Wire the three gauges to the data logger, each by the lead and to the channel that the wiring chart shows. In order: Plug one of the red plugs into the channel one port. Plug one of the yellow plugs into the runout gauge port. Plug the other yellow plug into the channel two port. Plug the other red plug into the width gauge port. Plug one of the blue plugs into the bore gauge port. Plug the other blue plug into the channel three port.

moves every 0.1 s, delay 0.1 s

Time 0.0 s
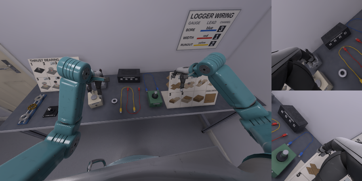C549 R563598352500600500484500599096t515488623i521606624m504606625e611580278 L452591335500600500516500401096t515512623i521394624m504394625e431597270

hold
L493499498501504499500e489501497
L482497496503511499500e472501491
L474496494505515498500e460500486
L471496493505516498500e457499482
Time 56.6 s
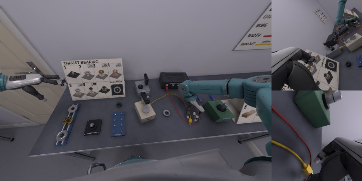C549 R592643315483588456590495456018t515524624i515570625m506543574e605556299 L401583321527594520425534443096t515512623i521394624m504394625e382582241

R500506501
hold
R500500500
hold
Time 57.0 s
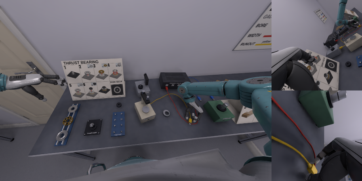C549 R592646315483588456590495456018t515524624i515570625m506543574e603558299 L401583321527594521425534443096t515512623i521394624m504394625e382583241

hold
R500500500t500504500i500496500
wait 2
Rt500503500i500496500
Rt500503500i500496500
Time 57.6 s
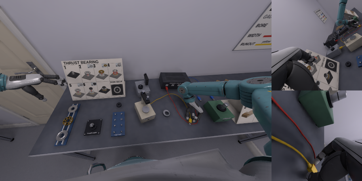C549 R592646315483588456590495456012t515528624i515566625m506543574e604558299 L401583321527594521425534443096t515512623i521394624m504394625e382583241

Rt500503500i500496500
Rt500503500i500496500
Rt500503500i500496500
Rt500503500i500496500
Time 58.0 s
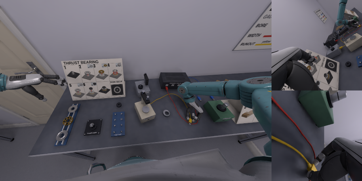C549 R592646315483588456590495456007t515531624i516562625m506543574e604558299 L401583321527594521425534443096t515512623i521394624m504394625e382583241

Rt500503500i500495500
Rt501505499i501495498m500500499
Rt502516495i503484494m500500497
Rt503526489i505475488
Rt503528488i505474488m500500497
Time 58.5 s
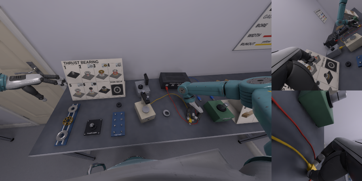C549 R592646315483588456590495456004t515532624i516559625m506544573e604558299 L401583321527594521425534443096t515512623i521394624m504394625e382583241

Rt503528488i505473487m500500497
R500499500m500500497
R500495500m500500497
R500490501m500500497
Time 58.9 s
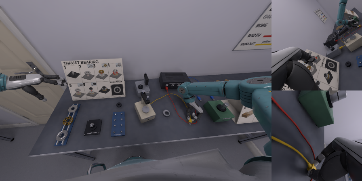C549 R592646315483588456590495456002t515534624i516559625m506544570e604558299 L401583321527594520425534443096t515512623i521394624m504394625e382582241

R500487502
R500485502500499500500m500500497
R499484504500493500500e503488502
R499484505500486500500m500500497
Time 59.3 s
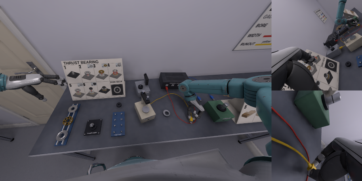C549 R592640316484588456590495457002t515534624i516559625m506544566e606554299 L401583321527594521425534443096t515512623i521394624m504394625e382583241

R499485506500482500500
R499485507499481500500
R499488507499481500500m500501498
R499490507500481500500
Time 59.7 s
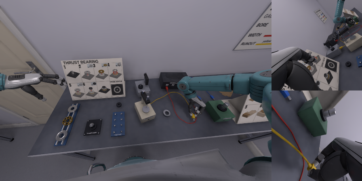C549 R592634318494588453598495478002t515534624i516559625m506544564e606550299 L401582321527594521425534443096t515512623i521394624m504394625e381582241

R499493506500480500500
R499494506500480500500
R498496505500481500500e499493501
R499497505500481500500
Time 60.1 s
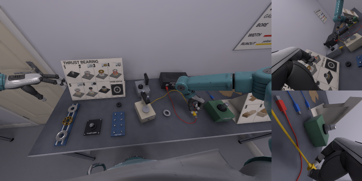C549 R592630320507588453600496507003t515534624i516559625m506545562e606548300 L401582321527594521425534443096t515512623i521394624m504394625e381582241

R498498505500481500500
R498499505500481500500
R498498505500481500500
R499498504500481500500
